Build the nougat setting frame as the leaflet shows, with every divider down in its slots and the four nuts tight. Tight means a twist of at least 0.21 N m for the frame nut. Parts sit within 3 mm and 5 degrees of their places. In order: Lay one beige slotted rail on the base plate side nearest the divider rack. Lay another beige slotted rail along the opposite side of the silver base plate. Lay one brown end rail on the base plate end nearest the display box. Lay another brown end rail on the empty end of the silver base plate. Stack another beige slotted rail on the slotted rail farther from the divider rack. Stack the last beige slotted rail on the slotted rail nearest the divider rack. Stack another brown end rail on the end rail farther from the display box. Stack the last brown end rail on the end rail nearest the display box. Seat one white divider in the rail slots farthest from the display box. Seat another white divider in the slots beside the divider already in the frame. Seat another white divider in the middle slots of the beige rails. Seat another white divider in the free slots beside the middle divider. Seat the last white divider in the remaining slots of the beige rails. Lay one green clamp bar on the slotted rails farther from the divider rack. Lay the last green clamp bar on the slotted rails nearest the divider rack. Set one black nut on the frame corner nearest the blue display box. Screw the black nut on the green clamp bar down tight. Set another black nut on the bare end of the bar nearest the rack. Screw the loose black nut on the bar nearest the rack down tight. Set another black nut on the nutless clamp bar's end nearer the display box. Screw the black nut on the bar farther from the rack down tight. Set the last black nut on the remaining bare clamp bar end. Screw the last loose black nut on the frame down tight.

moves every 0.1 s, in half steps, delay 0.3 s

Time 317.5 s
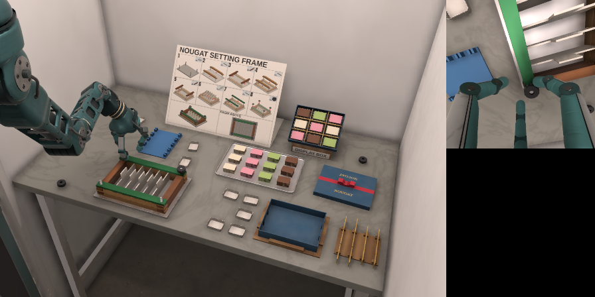C539 R419739540500600499408499461054t500467652i534520653m471517652e401668468

R510500438
R547504453
R565502486t500509499m500500501
R554498528t500503500
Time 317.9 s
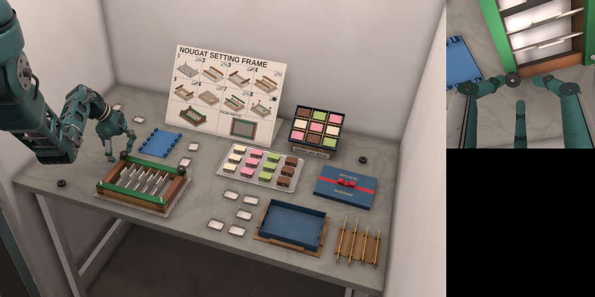C539 R413738531500600501408501461055t500459653i529517652m471517652e399674458

R529498558
R491502564t500499500m507496498
R457502548
R440498505m501500499
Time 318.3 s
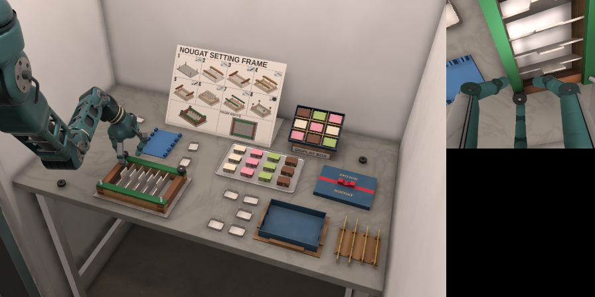C539 R422738535499600500408499461052t500467652i529517652m468518654e403671463

R440494472
R471498442i494497499
R511502434i499499500
R550506452
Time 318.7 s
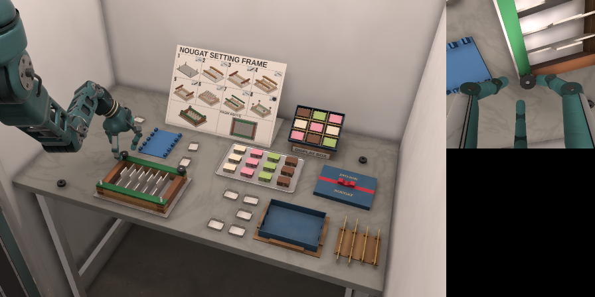C539 R412738537500600500408500461051t500467652i530517652m471517652e399670465

R565506486t500508498
R552500528t500502499
R527498558m502499500
R491500564t500499501m508495499
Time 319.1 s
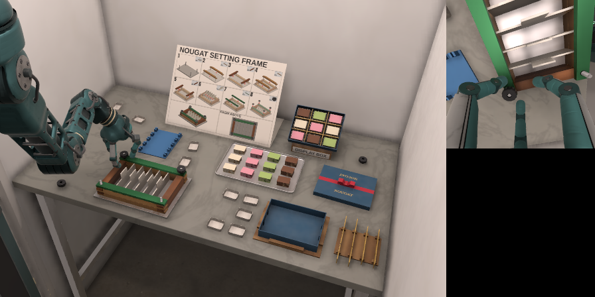C539 R419738529499600500408499461052t500466652i529517652m469518652e402675456

R455502547
R440500505m501499500
R440496470
R473496442i495497499
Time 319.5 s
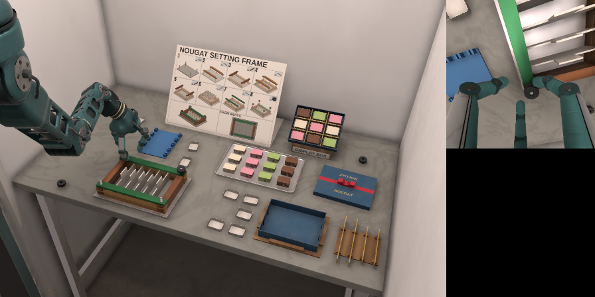C539 R419739539500600499408499461054t500466653i534520653m471517652e401668468

R512498437i498499500
R548504451t500505499
R563504485t500508498
R552500530t500502499
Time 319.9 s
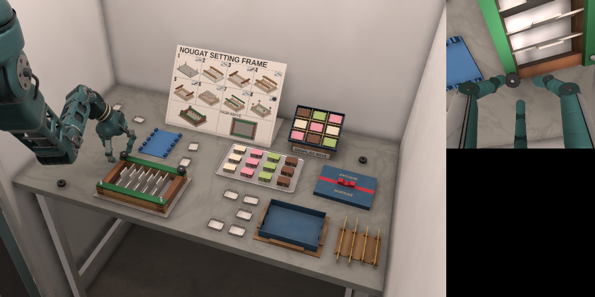C539 R413738531500600501408501461054t500460654i529517652m471517652e399674458

R526500560
R491496566m507496498
R453498547
R439496503m501499500
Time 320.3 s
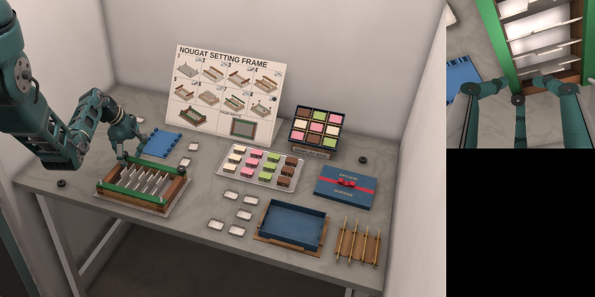C539 R422738534499600500408500461052t500467652i529517653m468519653e403672463

R443494473
R490500464
R533502479500494500500
R539504489498468499500
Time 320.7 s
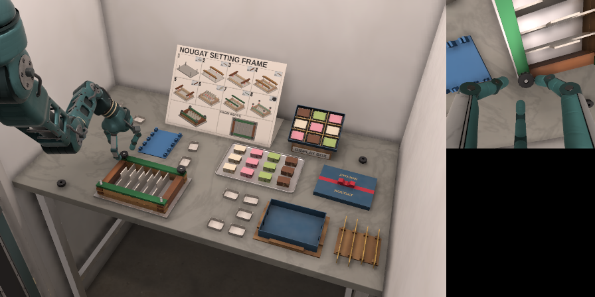C539 R412738537500600500408500461051t500467652i530517653m471517652e399670465

R519502499500438500500
R504502501500422500500
R498500499500420500500
R496498499502420501500
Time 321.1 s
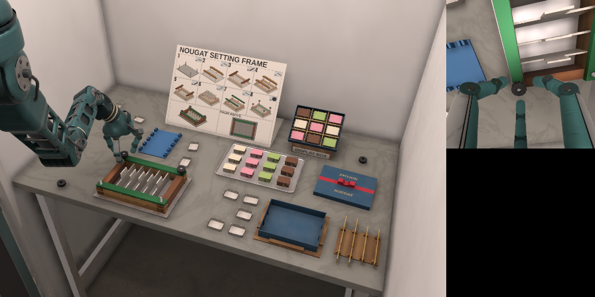C539 R417738534500600500420500441050t500466652i529517653m471517653e401674458

R500500500502426501500
R504500501502452501500
hold
R502500501500498500500
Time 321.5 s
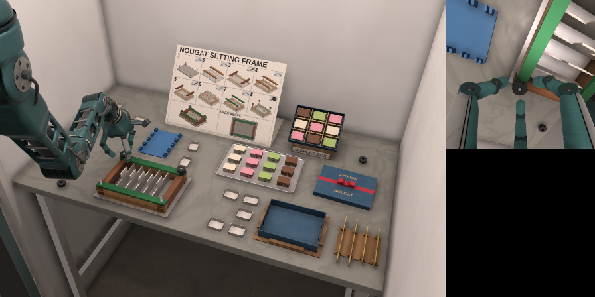C539 R416738534500600500466500406050t500466652i529517653m471517653e404677452

hold
hold
hold
hold
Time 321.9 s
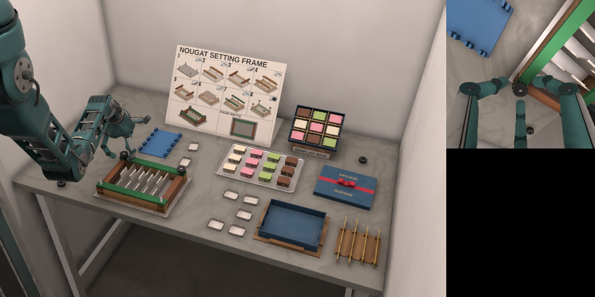C539 R417738534500600500473500404050t500466652i529517653m471517653e405677452

hold
hold
hold
hold
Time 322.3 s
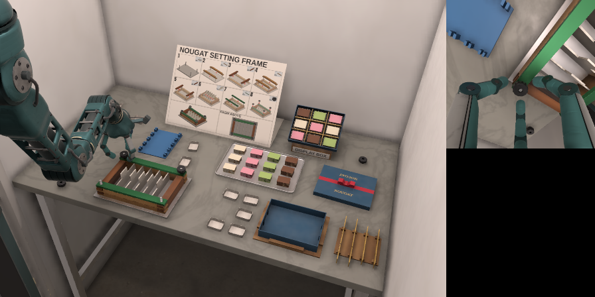C539 R417738534500600500473500404050t500466652i529517653m471517653e405677452

hold
hold
hold
R502502501i499499500m501499500
Rt500504500i495497500m504497500
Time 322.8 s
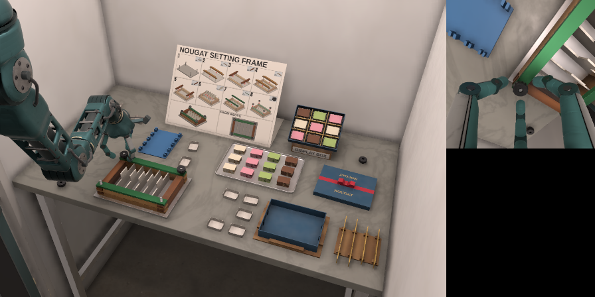C539 R417738534500600500473500404050t500466652i529517653m471517653e405677452

hold
R500500500498504499500t500504500i495497500m504497500
R502500501498530499500t500504500i495497500m504497500
R502500501500556500500t500504500i495497500m504497500
R500500500500570500500t500504500i495497500m504497500
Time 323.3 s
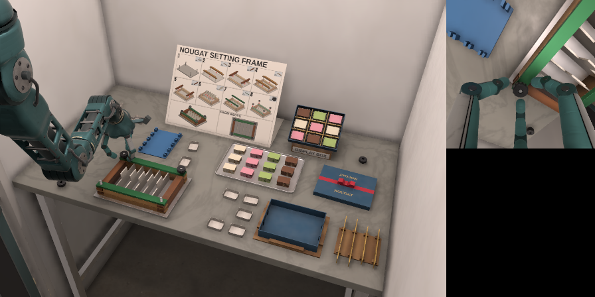C539 R417739534500600500473500404042t500470652i525514653m475515653e405677452

R498500499500572500500t500504500i495497500m504497500
R499500502501572498500t500504500i495497500m505497500
R500500500501572498500t500504500i495497500m505497500
R499500502500572500500t500504500i499499499m500500499
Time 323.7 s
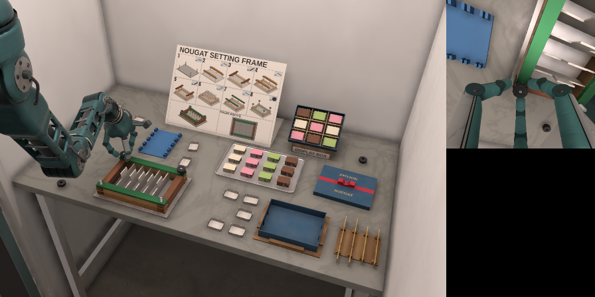C539 R417739534499600499436499423031t500475652i519511653m479512653e402675456

R499500502500572500500t500504500m500500499
R501500502500572500500t500505498i489494495m510494495
R499500502498572499500t500516491i474485484m526485485
R499498502498574499500t500526484i462479471m537479473
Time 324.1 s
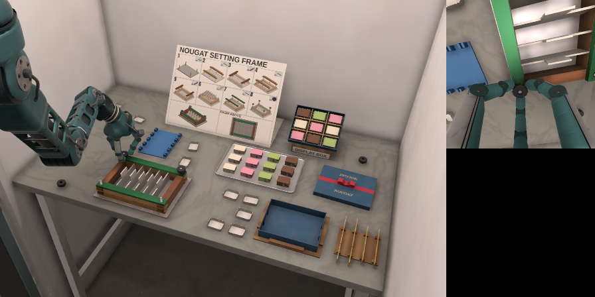C539 R417739534500600500406500466025t500479652i517510653m481511653e401671464

R499498502500574500500t500528482i460477466m539478469
R501498502500572500500
R501498502500568500500i461478467
R501496502500544500500m538479470
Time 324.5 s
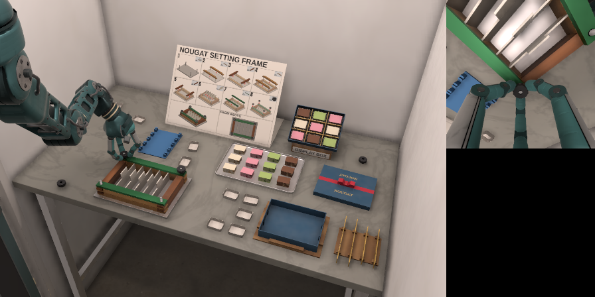C539 R417739534500600500402500520020t500482651i515509652m483510652e400662476

Ri461478467
Rt500525484i463480469m536480471
hold
Rt500520489i470483478m529484480
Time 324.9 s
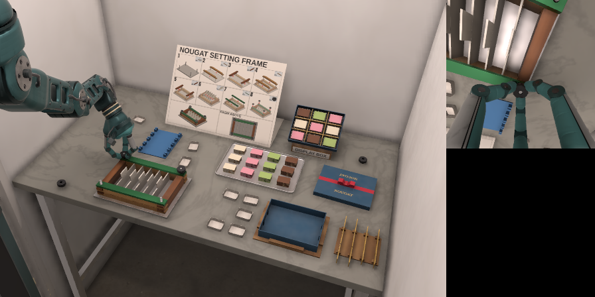C539 R417739534501600499417501555017t500483650i514508652m485509651e401652485

Rt500507497i489494495m511494495
Rt500500499i499500500m501500500
Rt500500499i500500499m500500499
R502500501t500500499i500500499m500500499
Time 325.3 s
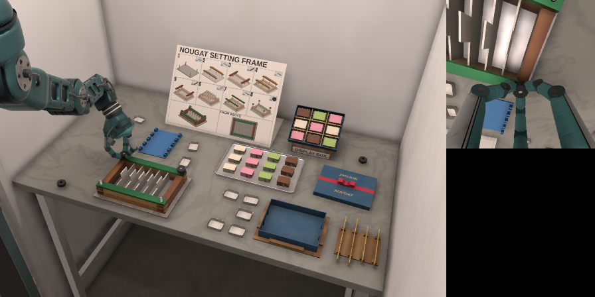C539 R417739534500600499417501555019t500482651i515509652m484509652e401652485

Rt500499500i500500499m500500499
Rt500495500i503502499m496502499
Rt500492501i506503499m495503500
Rt500494501i506503499m495503500
